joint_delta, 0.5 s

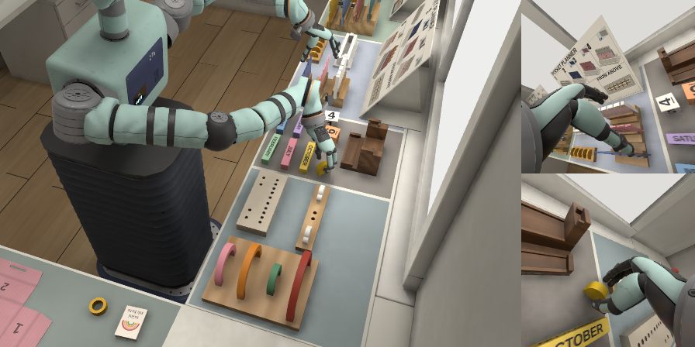R joints 92 3 -76 50 88 -117 149, 581 56 50, 0 0 -100, 71 -70 0, 34, tips 13 16 104, 18 62 105, 3 63 105. L joints 76 86 -56 123 99 -109 122, 489 321 196, 0 0 -100, -85 -52 0, 81, tips 13 10 103, 18 -89 104, 3 -90 105. Torso joints 231. Base. Camera 710 -839 1016, -22 62 -75, 95 32 -1

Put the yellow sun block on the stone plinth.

R492492495488486516492495t501506501i501497501m500497501 L500500500501500499501500 B500500500
